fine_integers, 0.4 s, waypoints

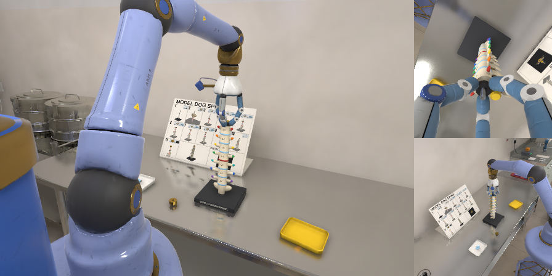R 525 -180 290, 0 -1 -100, 95 -32 0, 17, tips 0 -15 147, 15 9 147, -15 9 147. Base. Camera -270 -190 525, 93 8 -35, 10 -99 4
52455,-18039,29035,25476,18317,-66,1703,0,-1520,14696,1478,881,14667,-1478,868,14684,0,0,0

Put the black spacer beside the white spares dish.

52459,-18036,29319,25479,18323,-71,231,0,-934,14469,877,495,14361,-734,441,14376,0,1,0
